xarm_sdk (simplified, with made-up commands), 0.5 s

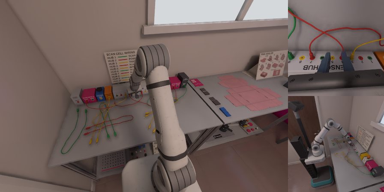R 665 74 102, 38 6 -92, -14 99 0, 28. Base. Camera 2 131 727, 70 -16 -70, -22 -97 0
arm.set_servo_cartesian([665.5, 74.0, 102.1, 179.9, 22.6, -171.8])
arm.set_gripper_position(215)
base.move(0.0, 0.0, 0.0)

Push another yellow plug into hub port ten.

arm.set_servo_cartesian([599.5, 40.0, 106.2, 180.1, 24.1, -162.1])
